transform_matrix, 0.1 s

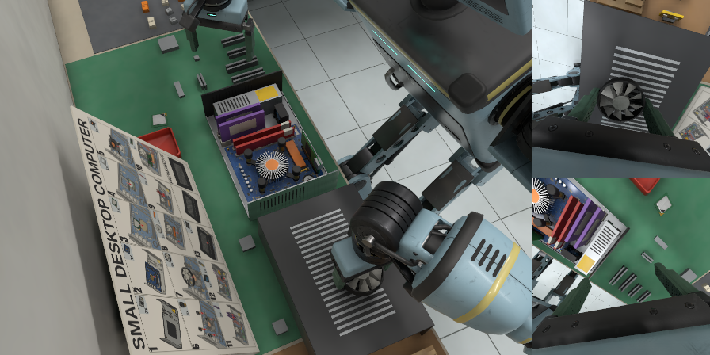R 400 -278 957, 0 0 -100, 70 -71 0, 110. L 416 246 898, 0 0 -100, 99 -15 0, 73. Base. Camera 668 400 1641, -24 -45 -86, -87 50 -2
right matrix: 0.711 0.703 0.001 0.400 0.703 -0.711 0.004 -0.278 0.003 -0.002 -1.000 0.957; gripper: 0.110
left matrix: 0.145 0.989 -0.003 0.416 0.989 -0.145 0.000 0.246 0.000 -0.003 -1.000 0.898; gripper: 0.073
base: 0.000 0.000 0.000

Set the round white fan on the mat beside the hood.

right matrix: 0.711 0.703 0.001 0.401 0.703 -0.711 0.003 -0.278 0.003 -0.002 -1.000 0.957
left matrix: 0.146 0.989 -0.003 0.417 0.989 -0.146 0.003 0.246 0.002 -0.003 -1.000 0.892; gripper: 0.067
